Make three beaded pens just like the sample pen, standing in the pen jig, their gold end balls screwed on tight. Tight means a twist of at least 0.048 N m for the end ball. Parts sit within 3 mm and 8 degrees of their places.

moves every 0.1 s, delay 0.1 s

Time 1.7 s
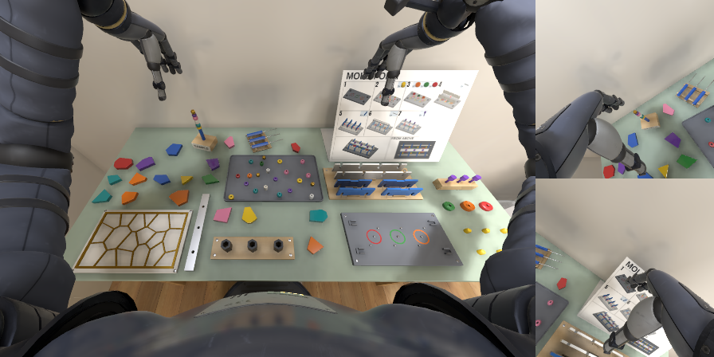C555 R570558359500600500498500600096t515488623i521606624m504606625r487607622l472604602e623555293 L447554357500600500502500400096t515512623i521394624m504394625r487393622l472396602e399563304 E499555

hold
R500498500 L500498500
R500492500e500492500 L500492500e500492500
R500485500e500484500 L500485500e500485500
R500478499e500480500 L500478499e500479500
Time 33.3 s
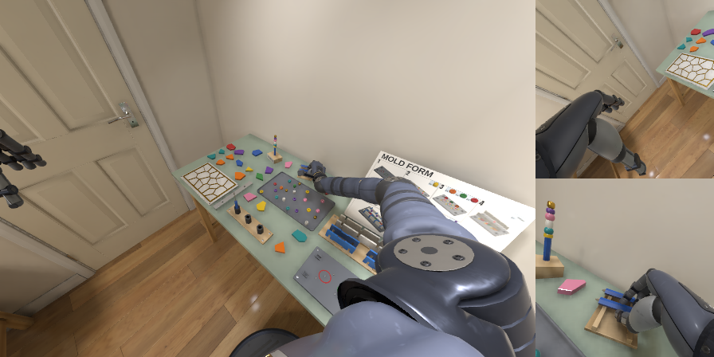C543 R559657435480578559536450579001t515535624i516558625m507543569r490540561l478540555e589588329 L393557311500600500551500414096t515512623i521394624m504394625r487393622l472396602e378566241 E469544

R496474494500499496500
R492478487500497492500m500501498r500501498l500501499
R485482477499495488500
R479487469499494484500t501507498i501494498m500501498r500501499l501500499e513484497
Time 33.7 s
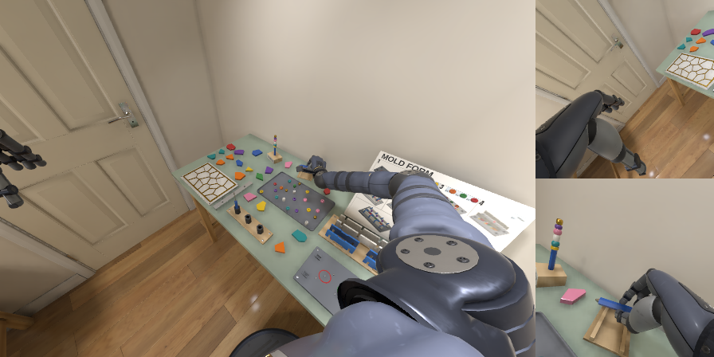C543 R554648427488581557524446581002t515535624i516558625m507544567r490541559l478541554e596580327 L393557311500600500551500414096t515512623i521394624m504394625r487393622l472396602e378566241 E469544

R476490465499494483500t501508498i501493498r500501499e509486499
R475492464499494483500t501509497i501492497m500500498r500501498l500500498
R475493464498494482500t501510497i501490497m500500498l500501498
R474494464498494482500t502511496i502489496r499501498
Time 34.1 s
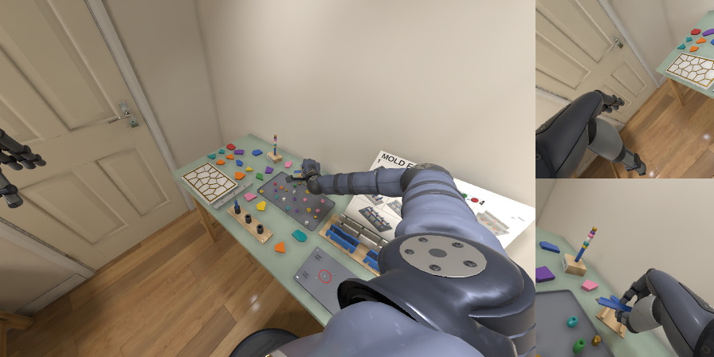C543 R546645414503583556506444583001t516535624i516558625m507545564r490542557l478541552e599576327 L393556311500600500551500414096t515512623i521394624m504394625r487393622l472396602e378566241 E469544

R473495465499494482500i502488496m500500498
R472495465499493482500
R472495466499493483500t501511497e490500507
R471496466499494483500
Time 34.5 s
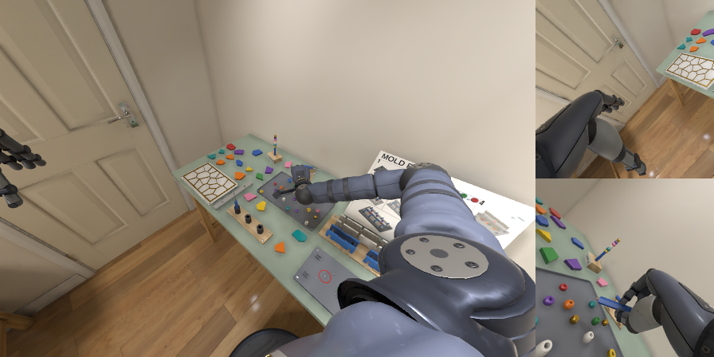C543 R535643399519581555483447583000t516535624i516557625m507545563r489543556l478542551e596576328 L394556311500600500551500414096t515512623i521394624m504394625r487393622l472396602e378566241 E469544

R470496467499494482500
R470496467499494482500
R470496468499494483500t501510497i502491497
R469496468498494483500t500508497i501492497
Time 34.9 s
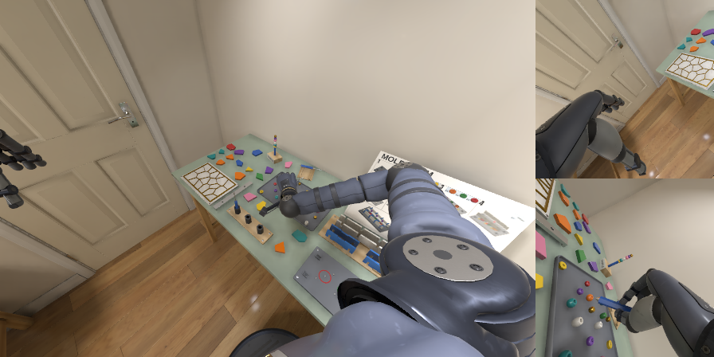C543 R522641384534575557463455581000t516535624i516557625m507545563r489543556l478542551e588580332 L393557311500600500551500414096t515512623i521394624m504394625r487393622l472396602e378566241 E469544

R468496469498494482500t500507498i501493498e467508513
R467497470499494482500t500504499i500496499m499500501
R466497471499494482500t501505499i501495499m499500502r500500501l500499501
R465497471499494482500m500500502
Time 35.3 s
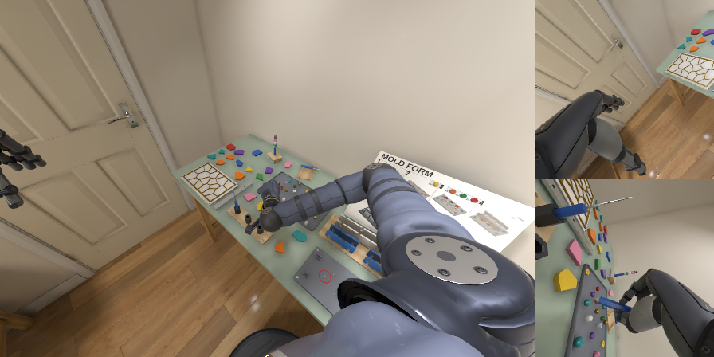C543 R509639372548565559445470578002t516535624i516558626m506545564r489543556l478542551e573584337 L393557311500600500551500414096t515512623i521394624m504394625r487393622l472396602e378566241 E469544

R464497473499494483500m500500502r500499502e454509507
R464497475499494483500t500504499l501500501e451507505
R462498477499494482500e450506503
R462500480499495483500e451506499
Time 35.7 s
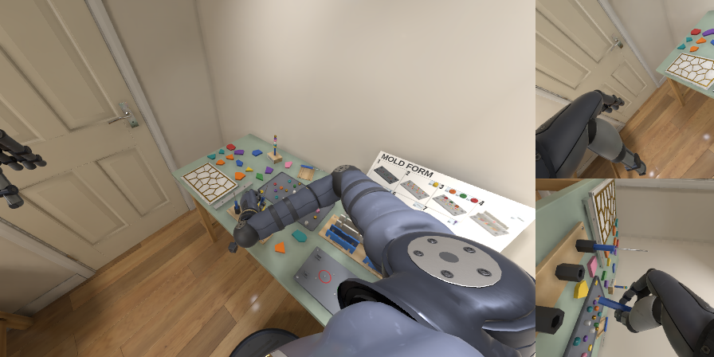C543 R493637361558552563432487573002t516535624i516558626m506545565r490542558l478541553e553588340 L393557311500600500551500414096t515512623i521394624m504394625r487393622l472396602e378566241 E469544

R467503485499495486500e458504497
R475505491499496489500
R487504496499498494500
hold
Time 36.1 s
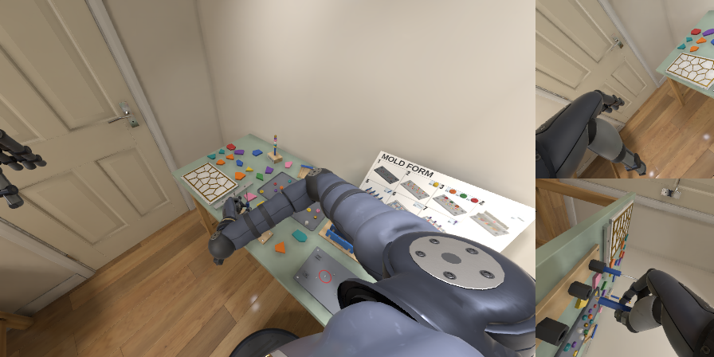C543 R483638357562542566428500569002t516535624i516558626m506545565r490542558l478541553e539589338 L394557311500600500551500414096t515512623i521394624m504394625r487393622l472396602e378566241 E469544

hold
hold
hold
hold
R499504500501500500500
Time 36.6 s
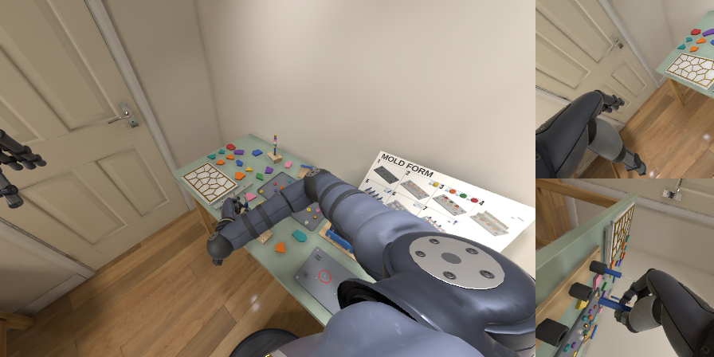C543 R483638357562543566428499569002t516535624i516558626m506545565r490542558l478541553e539590338 L393557311500600500551500414096t515512623i521394624m504394625r487393622l472396602e378566241 E469544

R499509500502500500500
R499511499
R500510499
R500509500
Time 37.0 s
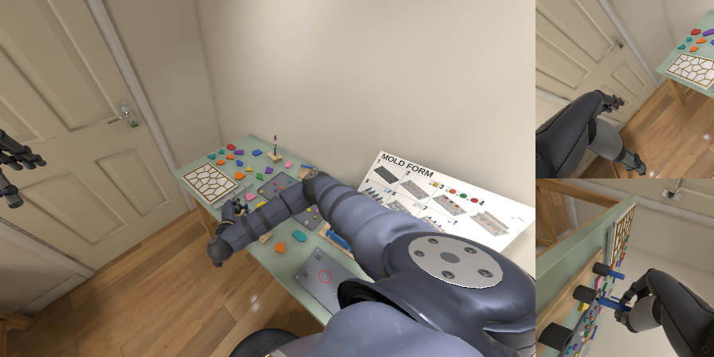C543 R482642356562542566428498569002t516535624i516558626m506545565r490542558l478541553e538592337 L393557311500600500551500414096t515512623i521394624m504394625r487393622l472396602e378566241 E469544

R500509500
R500511500
R500512500
R500512500
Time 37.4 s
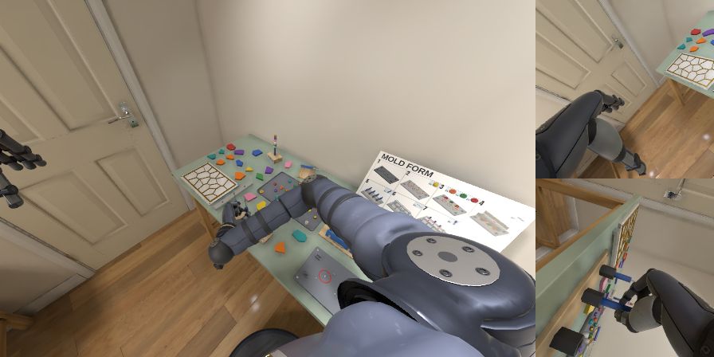C543 R482647357562542566428498569002t516535624i516558626m506545565r490542558l478541553e538594336 L393557311500600500551500414096t515512623i521394624m504394625r487393622l472396602e378566241 E469544

R500511500
R500507499
hold
R500500500
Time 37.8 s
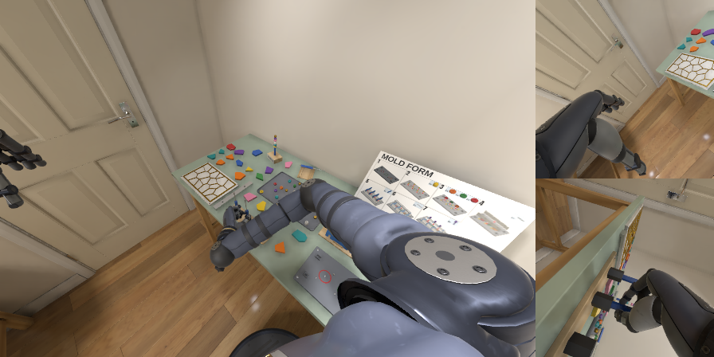C543 R482650357562542566428498569002t516535624i516558626m506545565r490542558l478541553e538596335 L393557311500600500551500414096t515512623i521394624m504394625r487393622l472396602e378566241 E469544

hold
R500500500
hold
Rt500503499i500498499
R500501500t501500500i500501500
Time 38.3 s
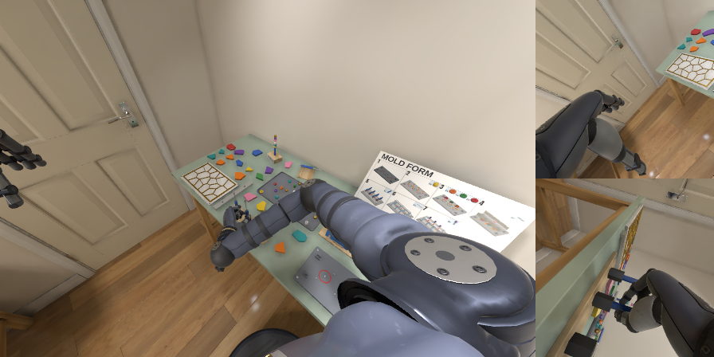C543 R482650357562542566428498569002t516535624i516558626m506545565r490542558l478541553e538596335 L393557311500600500551500414096t515512623i521394624m504394625r487393622l472396602e378566241 E469544

Rt500498500i500502500
Rt500497500i500502500
R496499495t500496500i500504500
R488499487t500494500i499507500m500500502r500500502l500500501
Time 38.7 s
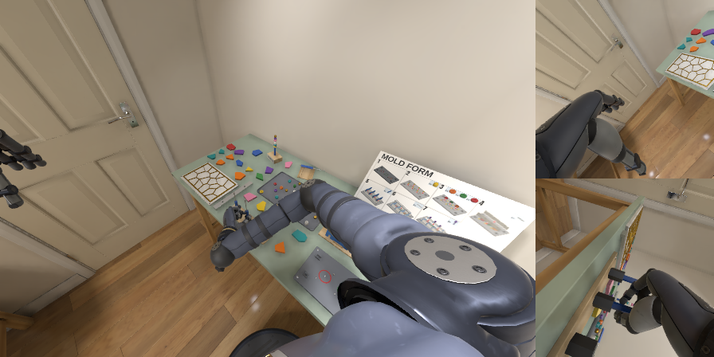C543 R482650356562542566428498569006t516532624i516561626m506545566r490542558l478541553e537596334 L393557311500600500551500414096t515512623i521394624m504394625r487393622l472396602e378566241 E469544

R485498479501501503500t499496500r500499504l500500503e483505493
R489497474501503506500m500500502r500499505l501498505e486507492
R499496475500503509500m500498504r500499505e508524485
R514495484500503509500m500499504l501499503e533539478
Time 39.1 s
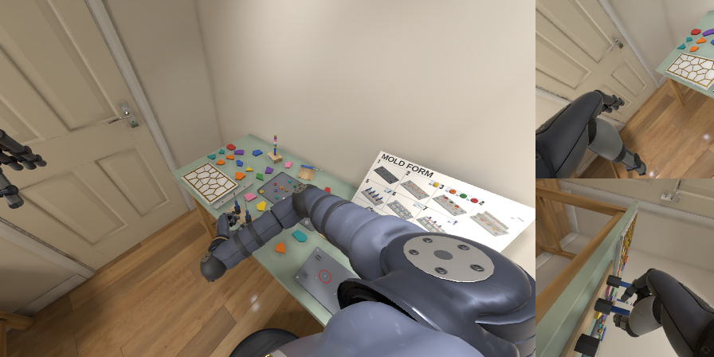C543 R477650346560547565430492571013t515528624i515567626m506544569r490541564l479539558e534602330 L394557311500600500551500414096t515512623i521394624m504394625r487393622l472396602e379566241 E469544

R527494492501504508500m500500505l500500502e542534479
R534493497502504508500m500500502r500500501e544524483
R542493503502505511500m500500502e554518483
R549493509502506514500m500500502e564513481
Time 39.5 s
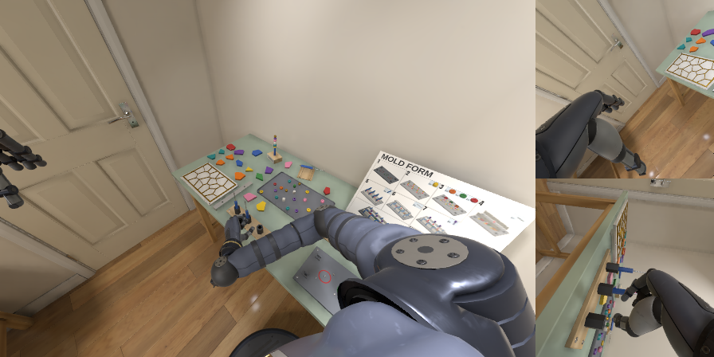C543 R490647344557554562436482575013t515528624i515567626m506543573r490540566l479539559e554613322 L393557311500600500551500414096t515512623i521394624m504394625r487393622l472396602e378566241 E469544

R553492515502507515500e566506478
R553493520502507515500e564500477
R551494524502506515500e559489483
R548495527503506515500e553478492
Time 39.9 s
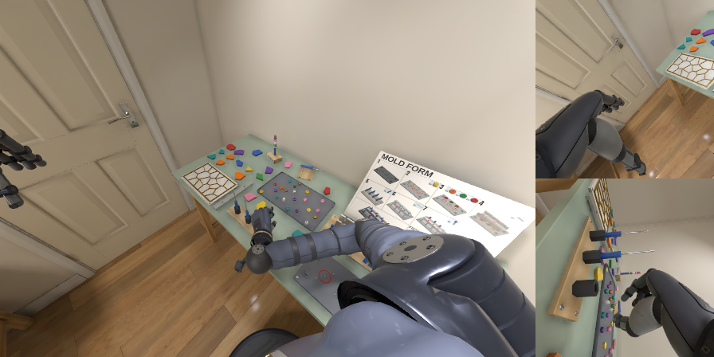C543 R514644353548566557452465580013t515528624i515567626m506543574r490540566l479539559e581613313 L393557311500600500551500414096t515512623i521394624m504394625r487393622l472396602e378566241 E469544

R545496531502506515500e546470498
R542497534502506515500e541468499
R540498536502507515500e535468499
R538499538501507515500e529469499
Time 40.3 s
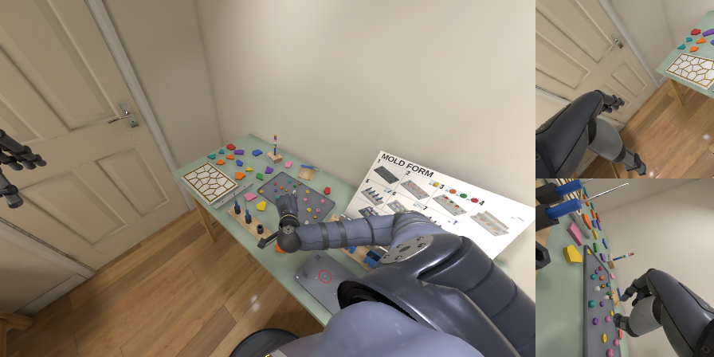C543 R530644366539574556466455583013t515528624i515567626m506543574r490540566l479539559e599600312 L393557311500600500551500414096t515512623i521394624m504394625r487393622l472396602e378566241 E469544

R536500540501506515500e524470500
R533501542501506515500e519474500
R530501544502506516500e512480500
R527502546502506516500e507486501
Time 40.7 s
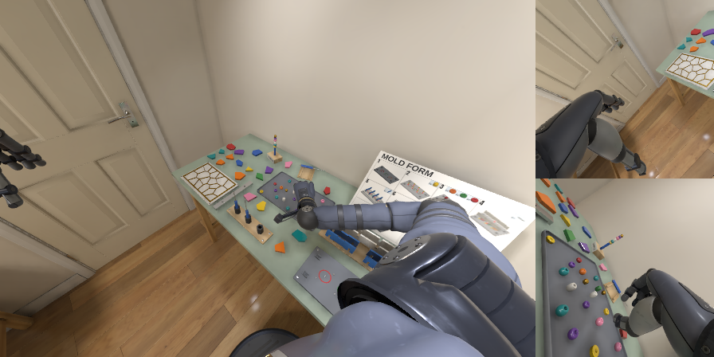C543 R546645386524581554488447584013t515528624i515567626m506543574r490540566l479539559e607589312 L394557311500600500551500414096t515512623i521394624m504394625r487393622l472396602e378566241 E469544

R525504547501506515500
R523504548501506515500
R520505549502507515500
R516506550502507515500
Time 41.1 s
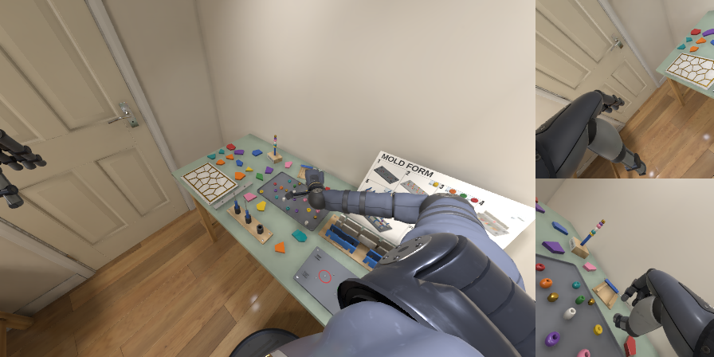C543 R554646405512583554506445584013t515528624i515567626m506543574r490540566l479539559e606588313 L393557311500600500551500414096t515512623i521394624m504394625r487393622l472396602e378566241 E469544

R514507550501506515500
R512507550501506515500
R509509550502506515500e472517514
R506510545502505514500
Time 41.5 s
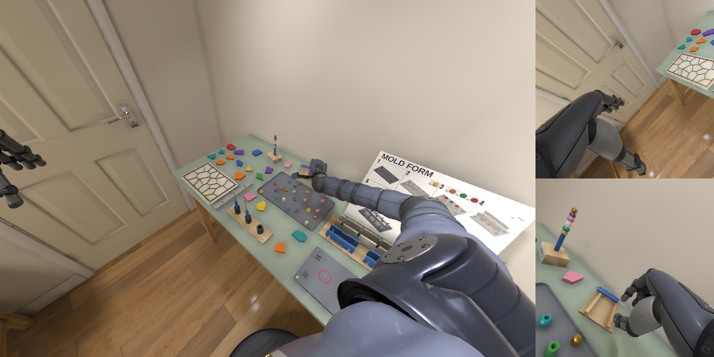C543 R559650426498584555526448581013t515528624i515567626m506543574r490540566l479539559e597595318 L393556311500600500551500414096t515512623i521394624m504394625r487393622l472396602e378566241 E469544

R503509535502504510500
R501507522501503507500
R500504510
hold
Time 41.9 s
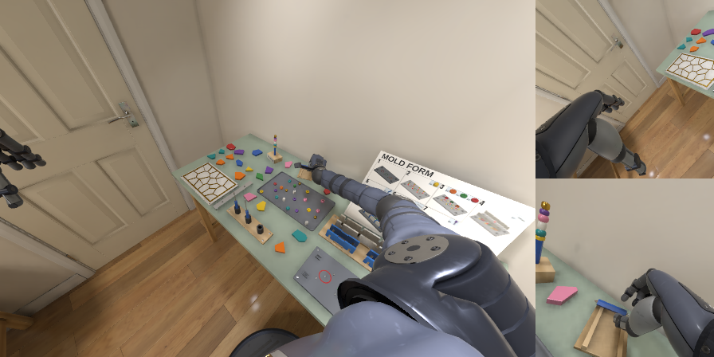C543 R560653437491582556535450579013t515528624i515567626m506543574r490540566l479539559e589599322 L393557311500600500551500414096t515512623i521394624m504394625r487393622l472396602e378566241 E469544

hold
hold
R500505505
R501510510
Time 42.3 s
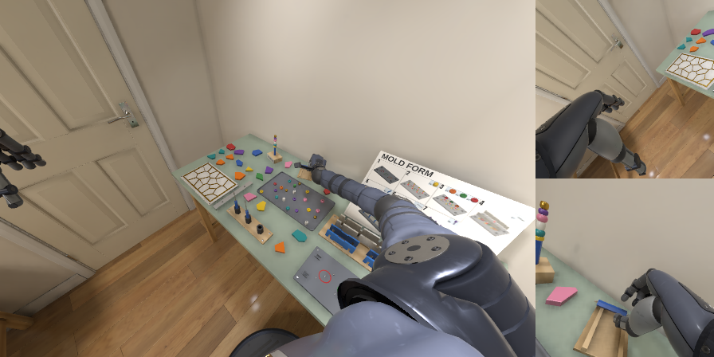C543 R560654439491582556535450579013t515528624i515567626m506543574r490540566l479539559e587599322 L393556311500600500551500414096t515512623i521394624m504394625r487393622l472396602e378566241 E469544

R502512511
R502511509
R503511507
R503510506
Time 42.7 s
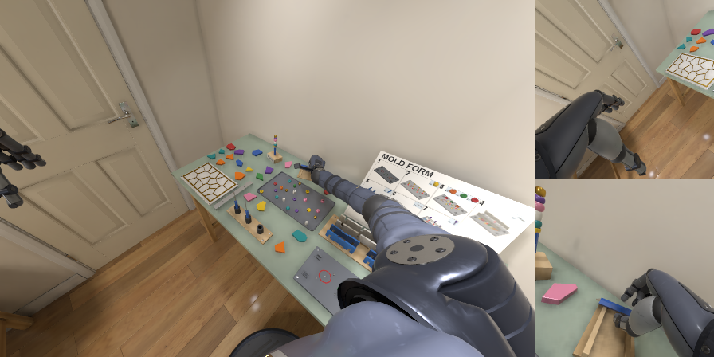C543 R561658442491582556535450579013t515528624i515567626m506543574r490540566l479539559e580602325 L393556311500600500551500414096t515512623i521394624m504394625r487393622l472396602e378566241 E469544

R501506503
hold
Rt500497501
Rt499496501
Rt499501501i500494500
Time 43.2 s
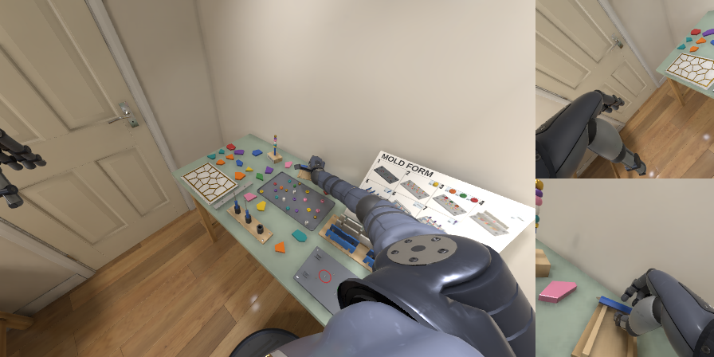C543 R562660443491582556535450579011t516530624i515567626m506543574r490540566l479539559e578602325 L393556311500600500551500414096t515512623i521394624m504394625r487393622l472396602e378566242 E469544

Rt499503501
Rt499503500i500493499
Rt500504500i501493500
Rt500504500i501494500
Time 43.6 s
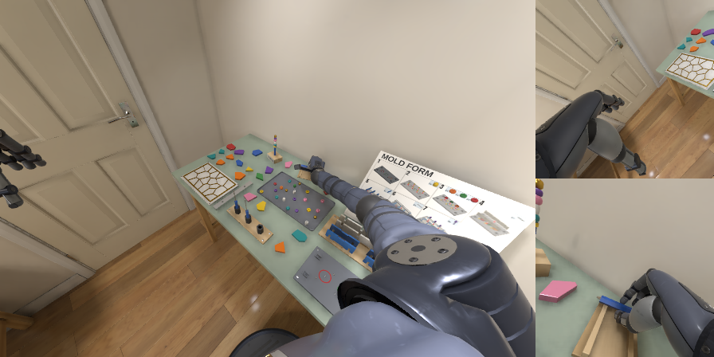C543 R562660443491582556535450579003t515534624i516559626m506543575r490540566l479539559e578602325 L393557311500600500551500414096t515512623i521394624m504394625r487393622l472396602e378566241 E469544

Ri500500499
Rt500503499i501494498m500500499
Rt500507497i501489496m500500497r500500498l500500498
Rt501511496i503485495r500500497l501500497
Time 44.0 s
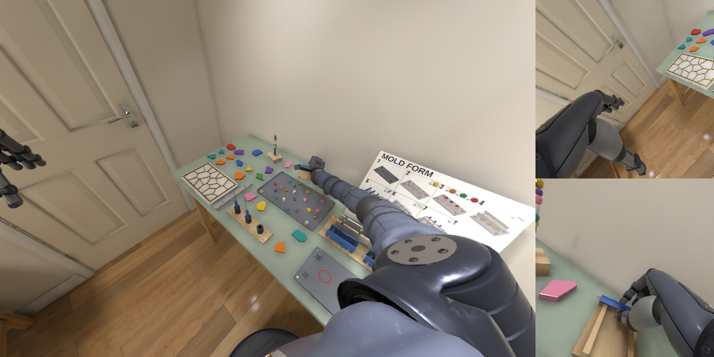C543 R562660443491582556535450579000t515535624i516558626m506543573r490540565l478539559e578602325 L393556311500600500551500414096t515512623i521394624m504394625r487393622l472396602e378566241 E469544

Rm500500497
R500498500t501512496m500500497r500500497l501501497
R500488501m500500497r500500497
R500478500m500500497l500500498
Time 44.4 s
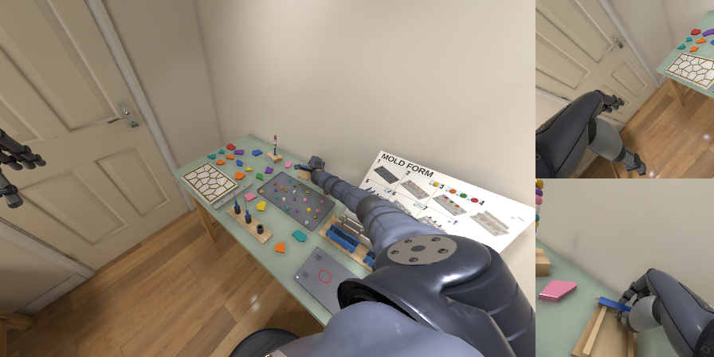C543 R562657443491582556535450579000t515535624i517557626m507544569r490540561l479540555e579602325 L393556311500600500551500414096t515512623i521394624m504394625r487393622l472396602e378566241 E469544

R497475493500499496500i501487495m500500497r500501497l500500498
R493478485499497492500
R486483474499496488500m500500497r500501497l500501498e527486493
R481487464499494485500
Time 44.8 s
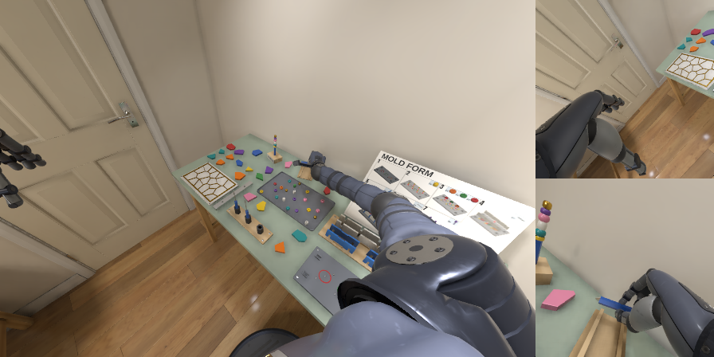C543 R559649437498583555527447580000t515535624i517557625m507544566r490541558l479540553e589596323 L393556311500600500551500414096t515512623i521394624m504394625r487393622l472396602e378566241 E469544

R478491459499494483500
R478492458499494482500t502512496m500501498r500501498l500501499
R477493458499494482500
R476494459498493482500
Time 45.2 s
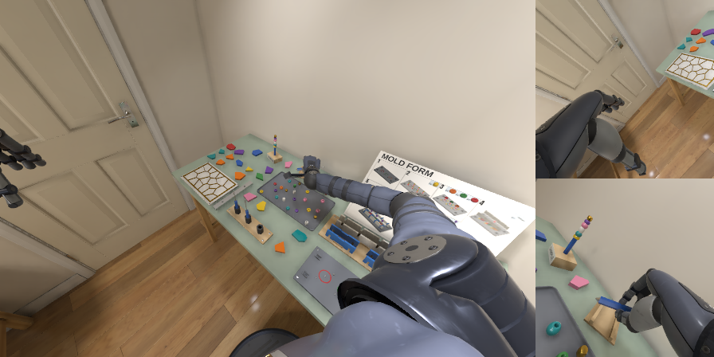C543 R550645419515582555505444583000t516535624i517557625m507545563r490542556l478542551e597593319 L393556311500600500551500414096t515512623i521394624m504394625r487393622l472396602e378566241 E469544

R475495459498493482500
R476495459499494482500e501498500
R475495459499494482500
R475495460499494482500
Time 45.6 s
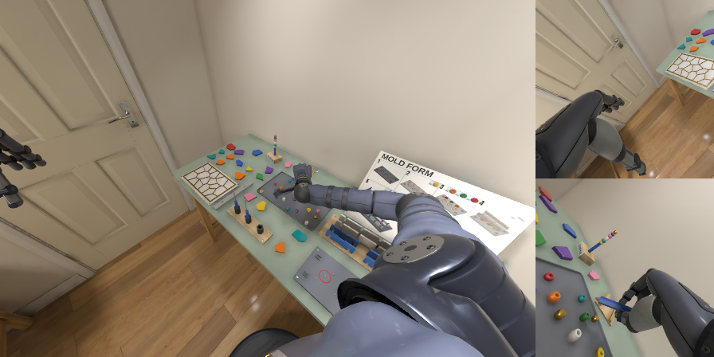C543 R540643401531577555483447583000t516535624i517557625m507545563r490542556l478542551e598593319 L393557311500600500551500414096t515512623i521394624m504394625r487393622l472396602e378566241 E469544

R474496460499494482500
R473496460499494482500
R472497460499494482500
R472497461499494482500e482514504
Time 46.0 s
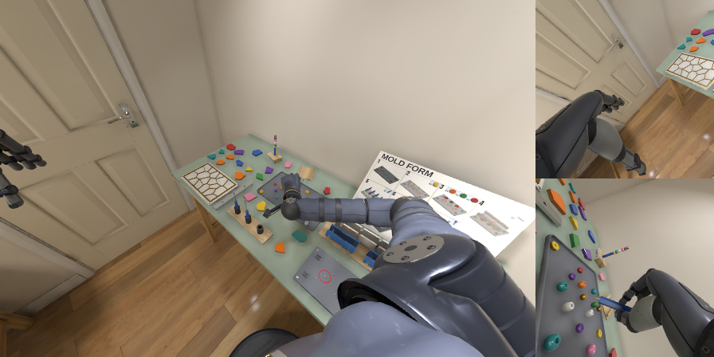C543 R529641384545568558462456581000t516535624i517557625m507545563r490542556l478542551e594598319 L393557311500600500551500414096t515512623i521394624m504394625r487393622l472396602e378566241 E469544

R472497461499494482500e479514504
R472497462499494482500e476516503
R471497462499494483500
R470497462499494483500
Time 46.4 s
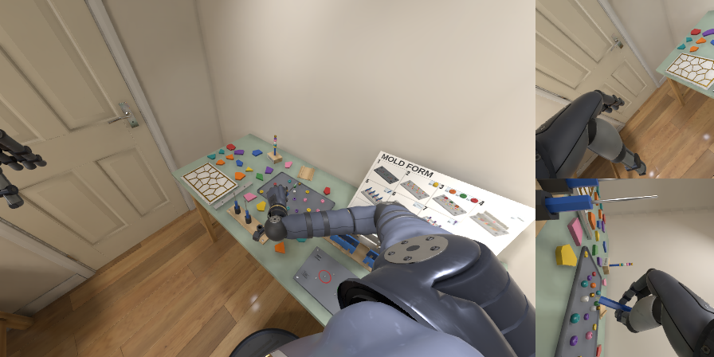C543 R518639367556555562445469578000t516535624i517557625m507545563r490542556l478542551e584605320 L393557311500600500551500414096t515512623i521394624m504394625r487393622l472396602e378566241 E469544

R469497463499494482500
R468498465499494482500
R467499466498494482500e463527487
R467500468499495483500e464532476
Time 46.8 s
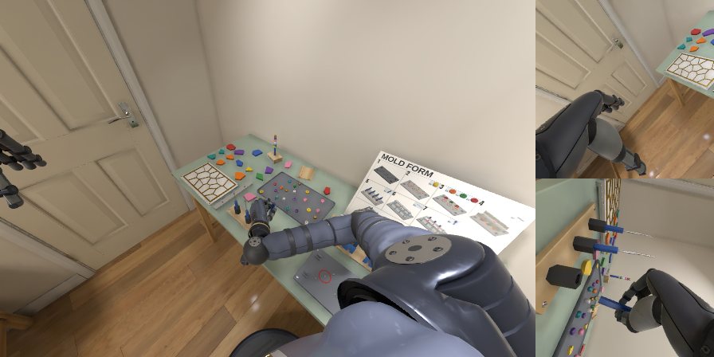C543 R502637350564539567431490572000t516535624i517557625m507545563r490542556l478542551e568614318 L393557311500600500551500414096t515512623i521394624m504394625r487393622l472396602e378566241 E469544

R472503474499496485500e470527475
R479505483499496489500e478518481
R489504491500497494500e489509489
R497502498500499498500
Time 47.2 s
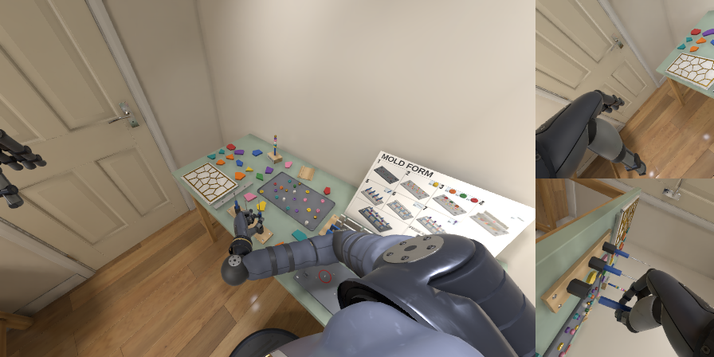C543 R495639344565530569427500569000t516535624i517557625m507545563r490542556l478542551e559623310 L394557311500600500551500414096t515512623i521394624m504394625r487393622l472396602e378566242 E469544

hold
R500500500
R500500500500500501500t503512496i501488496r500501500
R501504500501500502500
